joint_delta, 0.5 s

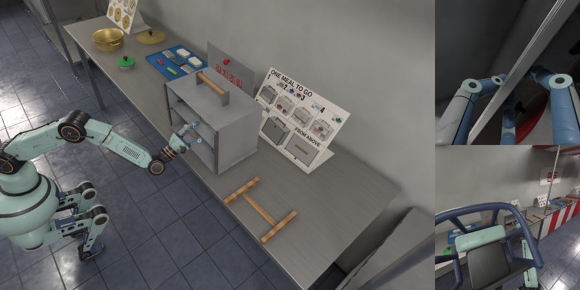R joints 39 47 73 151 80 34, 689 -390 133, 88 0 47, 47 1 -88, 25, tips 0 -6 145, 26 14 147, -21 15 148. Torso joints 52. Base. Camera 239 -1133 938, 41 54 -73, 80 -59 1

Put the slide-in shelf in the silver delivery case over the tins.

R498503493503497500501t500493499i491497498m492494497 B500500500
